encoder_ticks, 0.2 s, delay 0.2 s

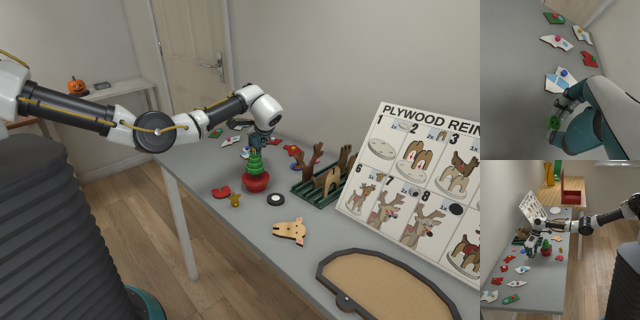R joints 48 30 48 54 -79 -63, 587 -428 826, 1 1 -100, 74 67 1, 18, tips 15 28 125, 24 61 125, 6 61 126, -10 41 63, -22 39 57. Torso joints 336. Base. Camera -139 -858 1297, 72 49 -50, 53 -85 -8
2592,2389,2598,2662,1148,1331,18,15,28,125,24,61,125,6,61,126,-10,41,63,-22,39,57,336,0,0,2048

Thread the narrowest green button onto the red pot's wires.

2573,2397,2661,2635,1123,1418,3,15,32,124,23,59,125,6,59,124,-10,40,64,-21,39,58,336,0,0,2048
